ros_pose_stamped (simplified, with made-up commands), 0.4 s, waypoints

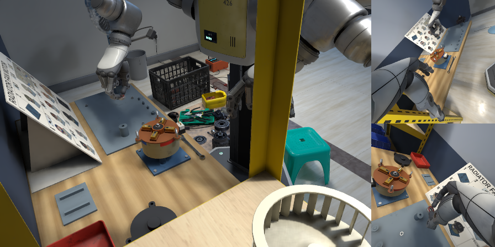R 556 -24 133, 2 -1 -100, 94 34 2, 4, tips 17 36 122, 19 66 123, 7 48 70, -11 46 61. L 439 390 187, -1 0 -100, -61 79 0, 104, tips 9 10 133, 26 -112 134, 7 -112 135, -11 -43 71. Base. Camera 930 704 553, -53 -63 -56, -72 69 -8
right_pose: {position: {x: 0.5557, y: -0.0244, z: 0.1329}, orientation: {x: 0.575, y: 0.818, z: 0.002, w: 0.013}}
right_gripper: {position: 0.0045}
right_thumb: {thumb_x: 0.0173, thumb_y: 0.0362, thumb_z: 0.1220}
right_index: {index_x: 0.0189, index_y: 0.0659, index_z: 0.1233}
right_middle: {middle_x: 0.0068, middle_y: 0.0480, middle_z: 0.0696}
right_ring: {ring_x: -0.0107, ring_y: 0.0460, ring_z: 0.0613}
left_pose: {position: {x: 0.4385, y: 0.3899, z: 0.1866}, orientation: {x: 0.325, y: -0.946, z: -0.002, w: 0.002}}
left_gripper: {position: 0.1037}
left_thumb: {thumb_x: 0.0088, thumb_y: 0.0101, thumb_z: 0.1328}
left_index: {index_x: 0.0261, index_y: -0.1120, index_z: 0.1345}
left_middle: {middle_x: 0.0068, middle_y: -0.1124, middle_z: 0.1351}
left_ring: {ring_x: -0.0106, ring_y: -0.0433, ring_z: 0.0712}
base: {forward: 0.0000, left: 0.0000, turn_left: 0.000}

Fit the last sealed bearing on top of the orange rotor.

right_pose: {position: {x: 0.5571, y: 0.1043, z: 0.1423}, orientation: {x: 0.573, y: 0.819, z: 0.007, w: 0.029}}
right_gripper: {position: 0.0000}
right_thumb: {thumb_x: 0.0174, thumb_y: 0.0403, thumb_z: 0.1206}
right_index: {index_x: 0.0194, index_y: 0.0632, index_z: 0.1218}
right_middle: {middle_x: 0.0068, middle_y: 0.0481, middle_z: 0.0696}
right_ring: {ring_x: -0.0107, ring_y: 0.0461, ring_z: 0.0613}
left_pose: {position: {x: 0.4385, y: 0.3900, z: 0.1867}, orientation: {x: 0.325, y: -0.946, z: -0.001, w: 0.002}}
left_gripper: {position: 0.1031}
left_thumb: {thumb_x: 0.0084, thumb_y: 0.0103, thumb_z: 0.1334}
left_index: {index_x: 0.0261, index_y: -0.1121, index_z: 0.1345}
left_middle: {middle_x: 0.0072, middle_y: -0.1132, middle_z: 0.1355}
left_ring: {ring_x: -0.0106, ring_y: -0.0433, ring_z: 0.0713}
base: {forward: 0.0000, left: 0.0001, turn_left: 0.000}
